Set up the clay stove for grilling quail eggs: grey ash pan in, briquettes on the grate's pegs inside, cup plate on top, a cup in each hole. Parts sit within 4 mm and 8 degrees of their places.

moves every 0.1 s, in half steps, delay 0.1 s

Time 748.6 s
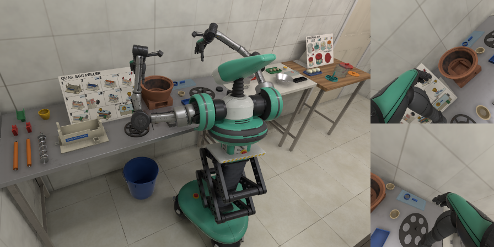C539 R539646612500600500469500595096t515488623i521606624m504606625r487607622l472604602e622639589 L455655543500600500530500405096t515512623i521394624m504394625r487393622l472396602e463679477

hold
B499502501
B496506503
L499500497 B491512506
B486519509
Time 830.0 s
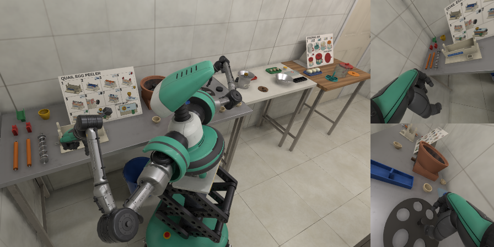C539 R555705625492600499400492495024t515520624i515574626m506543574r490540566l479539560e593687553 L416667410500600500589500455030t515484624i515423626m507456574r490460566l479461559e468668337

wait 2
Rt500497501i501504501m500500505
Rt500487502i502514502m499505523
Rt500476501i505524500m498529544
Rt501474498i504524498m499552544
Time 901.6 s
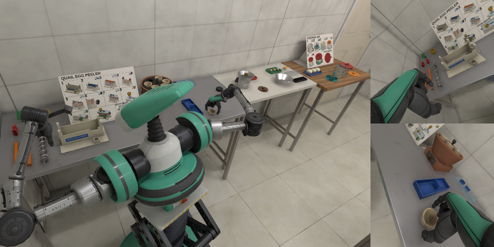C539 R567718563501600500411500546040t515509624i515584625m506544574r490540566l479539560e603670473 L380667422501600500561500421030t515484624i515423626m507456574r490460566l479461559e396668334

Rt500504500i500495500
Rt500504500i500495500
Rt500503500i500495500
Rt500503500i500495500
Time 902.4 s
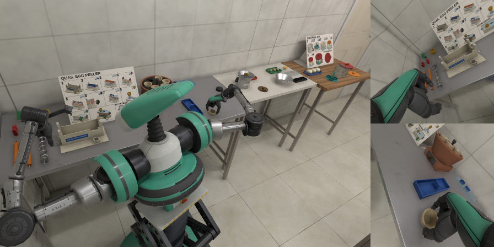C539 R567718563501600500411500546031t515514625i515576626m506544574r490540566l479539560e603670473 L380667422501600500561500421030t515484624i515423626m507456574r490460566l479461559e396668334

R500492500m500500497r500500497l501500497
R500476500t501516498i502484497m500500497r500500497l501501498
R489462503i501484497m500500497l501501498
R472456510500502500500m500500497r500500497l500500498
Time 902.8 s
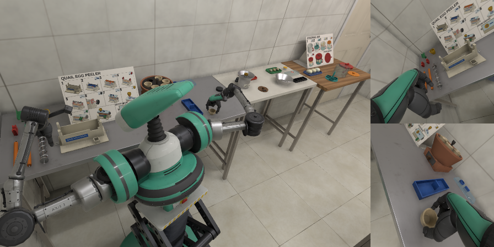C539 R567715563501600500411500546029t515516624i516576626m506544570r490540562l479540556e602669473 L380667422501600500561500421030t515484624i515423626m507456574r490460566l479461559e396668334

R452448518500506500500m500500497r500500497l500500498
R437436521498508499500
R426428520500506500500m500500497r500501498l500501498e486492543
R423426521500506500500
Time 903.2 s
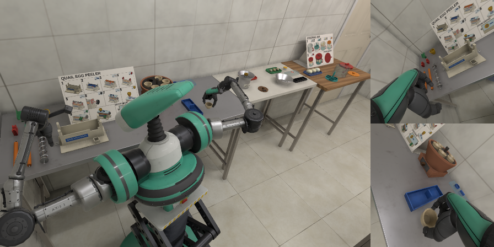C539 R556703567501600500413501550029t515516624i515576626m507544566r490540559l479540553e600666480 L380667422501600500561500421030t515484624i515423626m507456574r490460566l479461559e396668334

R423426522500508500500
R420428523500508500500m500501498r500501499l500501499
R419430525502508501500
R418436527502508501500
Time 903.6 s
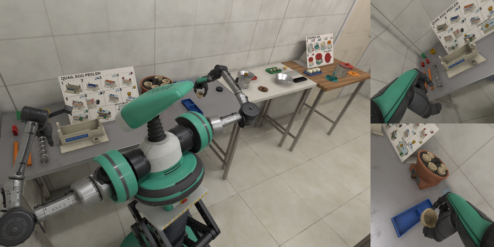C539 R539687572501600500416501554029t515516624i515576626m507545563r490541557l478541552e595665493 L380667422501600500561500421030t515484624i515423626m507456574r490460566l479461559e396668334

R417442529500508500500r499501499l500500499
R413446528500510500500
R407452530500510500500
R404460531502510501500
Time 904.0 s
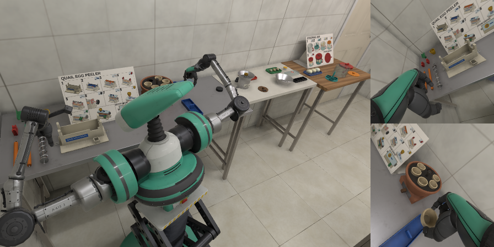C539 R521675579501600499420501560029t515516624i515576626m507545563r490542556l478542551e582668510 L380667422501600500561500421030t515484624i515423626m507456574r490460566l479461559e396668334

R401470534502510501500
R398476534502510501500e403506564
R396484533502510501500
R399492533503510499500
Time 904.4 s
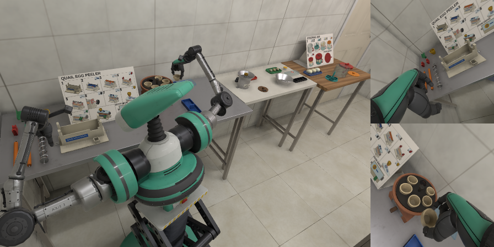C539 R500669587500600499425501566029t515516624i515576626m507545563r490542556l478542551e562671525 L380667422500600500561500421030t515484624i515423626m507456574r490460566l479461559e396668334

R401502534501510498500
R399510533503510499500
R400514531503510499500
R401516529502510501500
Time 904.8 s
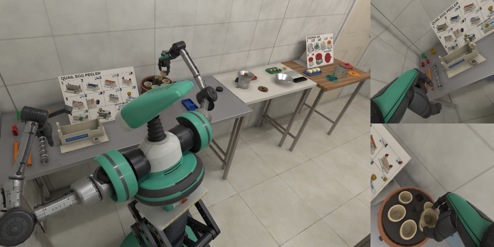C539 R478670594500600499430501571029t515516624i515576626m507545563r490542556l478542551e542670531 L380667422501600500561500421030t515484624i515423626m507456574r490460566l479461559e396668334

R412522526502508501500
R430534522503506499500
R458538516504504500500t500515498r500501500
R482536509
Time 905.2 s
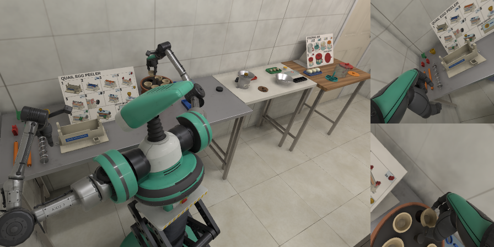C539 R461675599501600499434501575029t515516624i515576626m507545563r490542556l478542551e529670531 L380667422501600500561500421030t515484624i515423626m507456574r490460566l479461559e396668334

R498524504
R502512501
hold
hold
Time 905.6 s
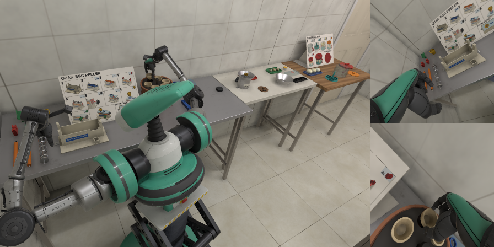C539 R460680600500600500434500575029t515516624i515576626m507545563r490543556l478542551e530672531 L380667422501600500561500421030t515484624i515423626m507456574r490460566l479461559e396668334

hold
hold
R502498501
R502498501e504492500
hold
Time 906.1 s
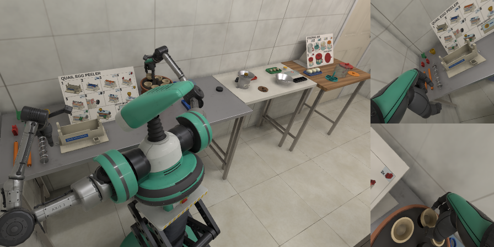C539 R460680600500600500434500575029t515516624i515576626m507545563r490543556l478542551e531671531 L380667422501600500561500421030t515484624i515423626m507456574r490460566l479461559e396668334

hold
hold
R501510498
R501520498498502499500
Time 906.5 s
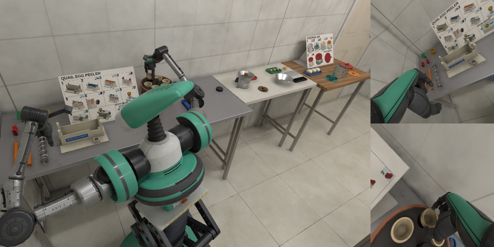C539 R460681600500600500434500575029t515516624i515576626m507545563r490543556l478542551e531671531 L380667422501600500561500421030t515484624i515423626m507456574r490460566l479461559e396668334

R501524498
R499524497
R501522498
R500518500
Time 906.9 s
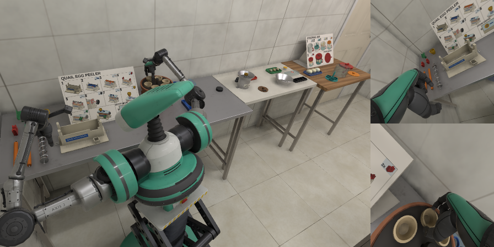C539 R460686600501600499435501576029t515516624i515576626m507545563r490543556l478542551e533674531 L380667422501600500561500421030t515484624i515423626m507456574r490460566l479461559e396668334

R502510501
hold
hold
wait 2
Rt499511498i501488498
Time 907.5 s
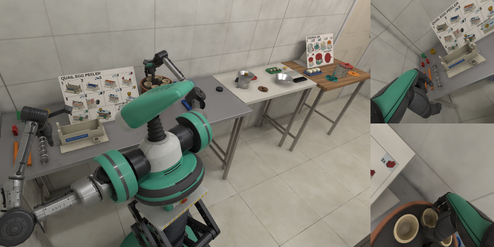C539 R460687600501600499435501576029t515516624i515576626m507545563r490543556l478542551e533675531 L380667422501600500561500421030t515484624i515423626m507456574r490460566l479461559e396668334

Rt500504500i501496500
Rt500499500i500501500
Ri500501500
Rt501499500i500502500
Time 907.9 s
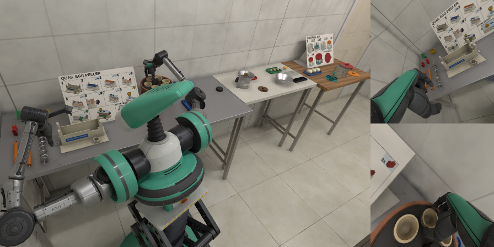C539 R460687600501600499435501576032t515514625i515577626m507545563r490543556l478542551e533675531 L380667422501600500561500421030t515484624i515423626m507456574r490460566l479461559e396668334

Rt500498500i500502500
Rt500494500i500506500m500500502r500499501l500499501
Ri500506500m500499506r500498504
Rt500497500m500498507l501498505
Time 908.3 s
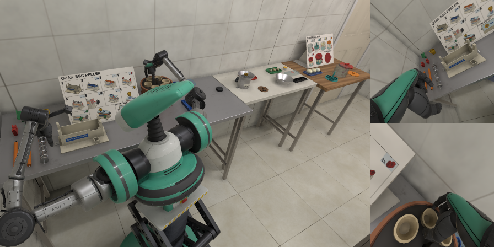C539 R460687600501600499435501576039t515509625i515582626m507544565r490541558l478541551e533674531 L380667422501600500561500421030t515484624i515423626m507456574r490460566l479461559e396668334

Rm500499507r500499507l501499504
R500498500i500503500m500500505
R498484499m500500504r500500504l501499503
R501468498i500504499r500500502
